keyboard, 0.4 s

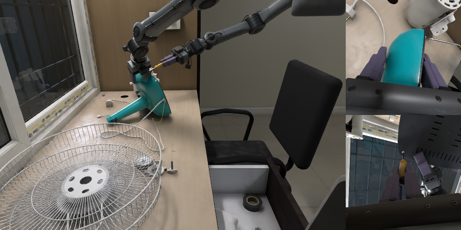R -54 252 1257, -86 31 -41, 50 34 -80, 12. L -169 295 1145, -11 76 64, 84 -27 46, 60. Base. Camera 461, -1 40 92, 100 3 0

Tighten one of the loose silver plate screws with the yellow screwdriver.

R> i42 q15 j20 x12 L> x36
